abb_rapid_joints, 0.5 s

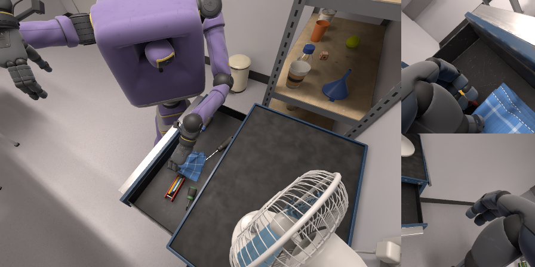R joints 122 59 -75 112 -92 98 -127, 438 -280 476, 0 0 -100, 100 0 0, 83, tips 17 -11 104, 26 92 107, 7 92 107. L joints 45 5 -45 76 34 -64 -1, 551 -7 60, 1 -4 -100, -72 69 -4, 19, tips 17 -23 105, 26 -58 106, 7 -58 106. Torso joints 410. Camera 903 47 772, -55 8 -83, 22 97 -6
T_ROB_R: MoveAbsJ [121.5,58.6,-75.3,112.4,-91.9,98.1,-126.9], vmax, fine, tool0;
T_ROB_R: g_MoveTo 82.6;
T_ROB_R: Set_thumb [16.7,-10.8,104.2];
T_ROB_R: Set_index [26.3,91.8,106.6];
T_ROB_R: Set_middle [7.2,91.8,106.6];
T_ROB_L: MoveAbsJ [45.0,5.3,-44.9,76.4,33.6,-64.2,-0.7], vmax, fine, tool0;
T_ROB_L: g_MoveTo 19.3;
T_ROB_L: Set_thumb [17.0,-22.8,105.3];
T_ROB_L: Set_index [26.3,-57.8,106.2];
T_ROB_L: Set_middle [7.2,-57.8,106.2];
Set_torso [409.9];

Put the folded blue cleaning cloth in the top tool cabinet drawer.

T_ROB_R: MoveAbsJ [121.5,58.7,-75.3,112.5,-91.9,98.1,-126.9], vmax, fine, tool0;
T_ROB_L: MoveAbsJ [44.8,14.3,-44.0,96.1,37.6,-77.6,6.4], vmax, fine, tool0;
T_ROB_L: g_MoveTo 19.8;
T_ROB_L: Set_thumb [17.1,-21.9,105.9];
T_ROB_L: Set_index [26.3,-58.1,106.3];
T_ROB_L: Set_middle [7.2,-58.2,106.2];
